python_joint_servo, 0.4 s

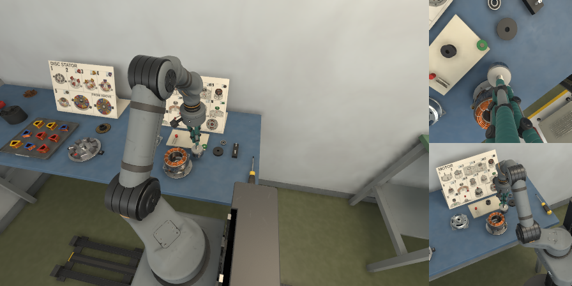R joints 33 64 36 97 -15 54 -20, 144 -475 141, 0 0 -100, -100 2 0, 9. Torso joints 855. Base. Camera -46 91 815, 12 -64 -76, -98 -18 0
arm.servo_j([0.575, 1.115, 0.636, 1.698, -0.256, 0.943, -0.343])
arm.gripper.move(0.009)
torso.move(0.855)
base.move(0.000, 0.000, 0.000)

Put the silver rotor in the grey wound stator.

arm.servo_j([0.635, 1.039, 0.476, 1.636, -0.336, 1.206, -0.411])
arm.gripper.move(0.000)
